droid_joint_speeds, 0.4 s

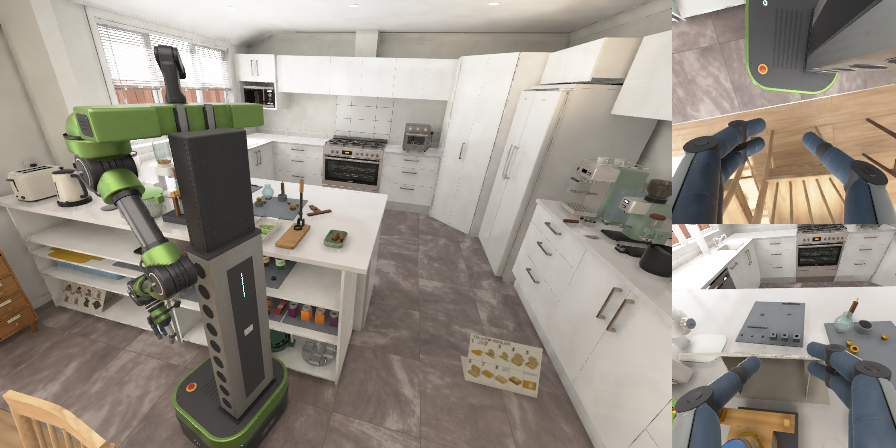R joints 12 28 121 -8 -85 117, 631 -446 1267, 34 -76 -56, -91 -41 1, 50, tips 0 -34 145, 12 33 146, -12 33 146. L joints -5 -51 116 3 -105 4, 37 219 762, 0 0 -100, -100 0 0, 40, tips 0 29 145, 12 -28 146, -12 -28 146. Torso joints 688. Base. Camera -915 584 1675, 44 -78 -44, -86 -51 4

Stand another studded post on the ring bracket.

[0.65, -0.29, 0.44, 0.81, -0.20, -0.38, 0.60, 0.000, 0.000, 0.000, 0.000, 0.000, 0.000, 0.000, 0.000, 0.000, 0.01, 0.00, 0.00, 0.00, 0.00, -0.01, 0.68, 0.000, 0.000, 0.000, 0.000, 0.000, 0.000, 0.000, 0.000, 0.000, 0.000, 0.000, 0.000, 0.000]
